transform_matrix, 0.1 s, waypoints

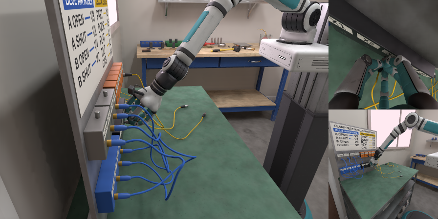R 765 308 131, 63 4 -77, -18 -96 -19, 4, tips 0 -8 141, 8 -2 140, 4 7 139, -4 13 143, -11 -9 142. Base. Camera 638 1001 520, 1 -90 -45, -100 -1 1
matrix: 0.752 -0.184 0.633 0.765 -0.265 -0.963 0.036 0.308 0.603 -0.195 -0.774 0.131; gripper: 0.004; thumb: 0.000 -0.008 0.141; index: 0.008 -0.002 0.140; middle: 0.004 0.007 0.139; ring: -0.004 0.013 0.143; little: -0.011 -0.009 0.142
base: 0.000 0.000 0.000

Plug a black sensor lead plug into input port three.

matrix: 0.738 -0.180 0.650 0.770 -0.268 -0.963 0.038 0.310 0.619 -0.202 -0.759 0.131; gripper: 0.008; thumb: 0.000 0.006 0.130; index: -0.014 0.004 0.122; middle: -0.008 -0.011 0.123; ring: 0.010 -0.013 0.120; little: 0.013 0.005 0.122
